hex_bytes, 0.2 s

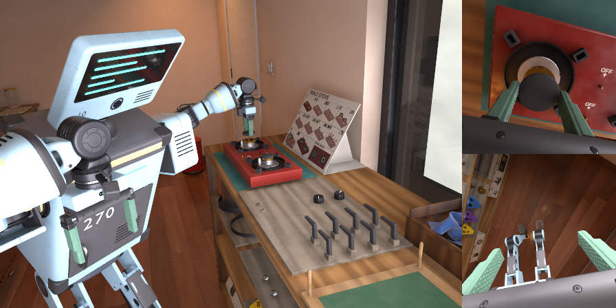R -269 370 600, 0 100 0, -60 0 -80, 110. L 45 456 1576, 0 100 0, 25 0 -97, 56. Base. Camera 1479, -3 33 94, 100 8 0

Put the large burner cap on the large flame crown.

80080080080080080000080A80383180080080093D800800800
